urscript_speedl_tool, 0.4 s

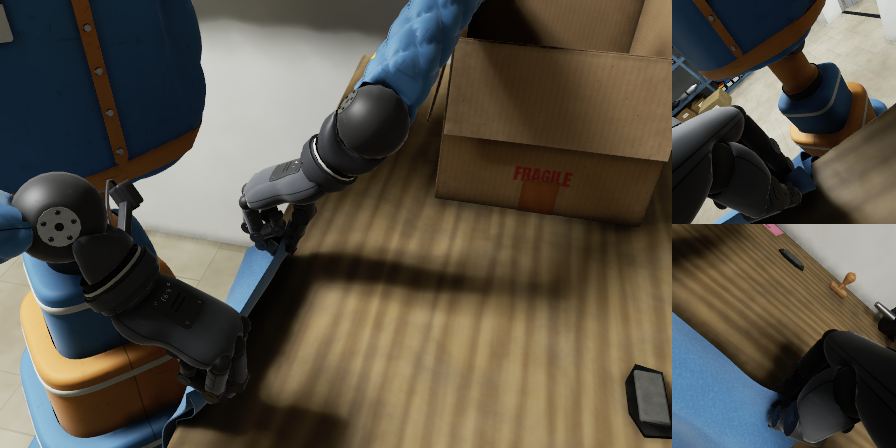R -118 518 402, -3 100 1, 97 3 -24, 0, tips 16 37 124, 24 52 125, 6 50 125, -14 43 56. L -66 519 615, -4 100 1, 97 4 -24, 0, tips 16 -35 125, 24 -51 125, 6 -52 125, -14 -43 56. Camera 560, 0 63 78, 100 0 0

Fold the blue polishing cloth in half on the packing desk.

speedl(in_tool([-0.001, 0.124, 0.020, 0.23, -0.01, 0.00]), a=5) # right
rq_move(255) # right
set_thumb([0.000, 0.000, 0.000]) # right
set_index([0.000, 0.000, 0.000]) # right
set_middle([0.000, 0.000, 0.000]) # right
set_ring([0.000, 0.000, 0.000]) # right
speedl(in_tool([0.001, 0.125, 0.020, 0.21, 0.00, -0.01]), a=5) # left
rq_move(255) # left
set_thumb([0.000, 0.000, 0.000]) # left
set_index([0.000, 0.000, 0.000]) # left
set_middle([0.000, 0.000, 0.000]) # left
set_ring([0.000, 0.000, 0.000]) # left
